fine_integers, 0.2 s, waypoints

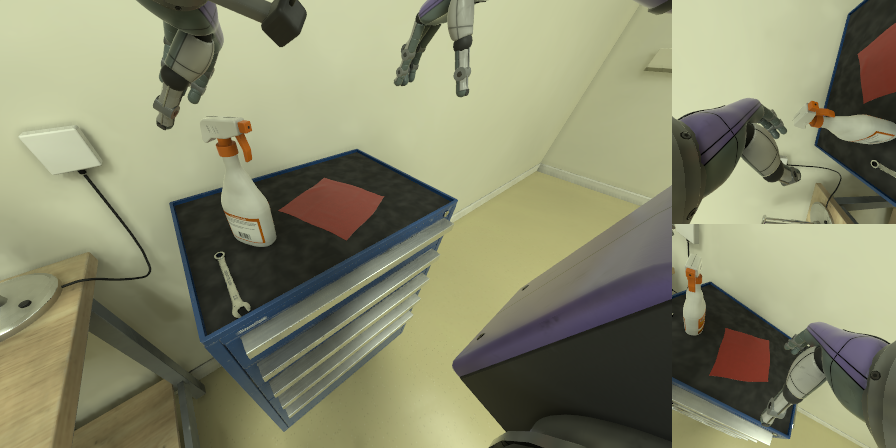R 413 -410 312, 0 0 -100, 100 0 0, 96, tips 15 -12 123, 21 106 124, 4 106 125, -13 107 122. L 509 -65 307, 41 45 -79, -85 50 -16, 60, tips 15 -10 125, 21 -85 125, 4 -85 125, -12 -86 122. Camera 153 -49 371, 63 -44 -65, -57 -82 0
41252,-41046,31204,22219,22204,-6,9600,1492,-1201,12307,2112,10562,12425,394,10631,12533,-1256,10666,12164,50883,-6536,30737,-13012,21331,2396,6040,1506,-960,12457,2097,-8472,12532,413,-8529,12532,-1236,-8589,12159

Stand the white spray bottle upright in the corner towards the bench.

41250,-41030,31210,22219,22207,2,9600,1492,-1200,12307,2112,10562,12425,393,10631,12533,-1256,10666,12164,51662,-9518,30311,-10106,20499,2915,6165,1528,-768,12461,2093,-8520,12530,412,-8557,12533,-1241,-8551,12159
